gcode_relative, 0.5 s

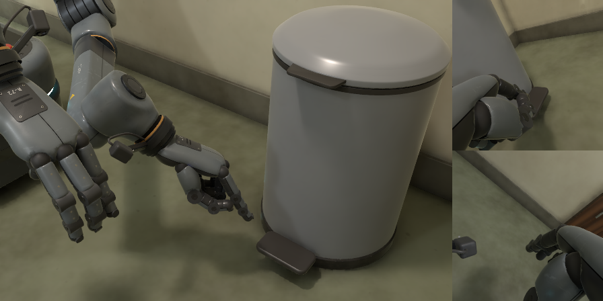R 602 -70 277, 0 0 -100, 100 0 0, 96, tips 17 -13 122, 29 106 123, 6 107 125, -18 107 121. L 649 121 119, 23 -12 -97, -69 -72 -8, 0, tips 36 -77 94, 29 -106 123, 6 -40 64, -13 -38 59. Camera 989 -277 630, -49 64 -59, 79 61 1

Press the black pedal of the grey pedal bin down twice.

T2 G91 G1 X19.0 Y3.2 Z-10.4 A-1.0 B-0.7 C2.9 S0.0
